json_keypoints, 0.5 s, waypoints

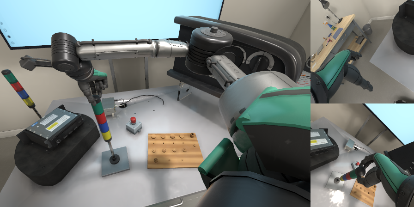R 512 -166 1189, -1 0 -100, 80 -61 -1, 31, tips 14 25 124, 24 72 125, 6 71 126, -10 41 57, -21 40 52. L 450 281 1017, -1 0 -100, -82 -57 1, 96, tips 15 12 123, 21 -106 124, 4 -106 125, -13 -107 122, -28 -104 102. Base. Head -42 38. Camera 69 -57 1485, 58 -53 -62, -67 -74 1
{"right": {"points": [512.3, -165.8, 1309.2, 491.3, -150.3, 1189.3, 531.8, -181.2, 1189.1], "thumb": [14.1, 25.5, 124.2], "index": [23.9, 72.2, 125.1], "middle": [5.6, 70.6, 125.5], "ring": [-9.5, 40.9, 57.4], "little": [-21.5, 40.1, 52.1]}, "left": {"points": [451.3, 280.8, 1137.2, 402.2, 247.7, 1017.8, 497.4, 314.1, 1016.7], "thumb": [15.1, 12.0, 123.1], "index": [21.1, -105.7, 124.2], "middle": [4.0, -106.2, 125.3], "ring": [-12.5, -106.9, 121.5], "little": [-28.1, -104.4, 102.2]}, "base": [0.0, 0.0, 0.000], "head": [-0.732, 0.661]}

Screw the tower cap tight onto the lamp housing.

{"right": {"points": [512.6, -166.3, 1309.4, 489.2, -149.6, 1189.5, 534.2, -184.1, 1189.3], "thumb": [15.0, 22.8, 124.1], "index": [23.9, 75.7, 125.0], "middle": [5.6, 73.5, 125.4], "ring": [-9.8, 40.7, 57.9], "little": [-20.7, 40.1, 52.3]}, "left": {"points": [448.8, 279.9, 1137.2, 401.3, 246.9, 1017.1, 496.4, 313.2, 1017.3]}, "base": [0.0, -0.2, 0.001], "head": [-0.732, 0.658]}
